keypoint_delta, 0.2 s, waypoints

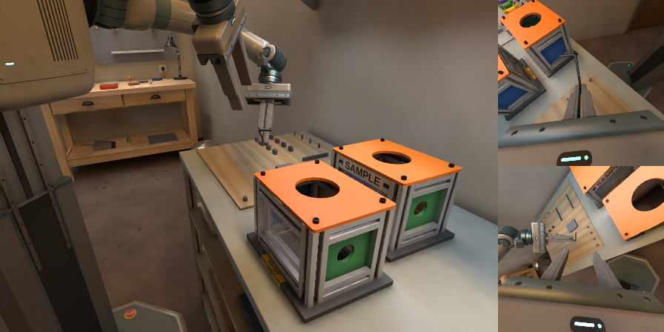R -18 99 600, 19 83 53, -27 56 -78, 60. L 33 262 763, -14 78 -61, -98 0 22, 4. Base. Camera 422, -1 41 91, 100 3 0

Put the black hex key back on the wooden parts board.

R497486492485538467480508452 L498517511528521521520520529 B500500500
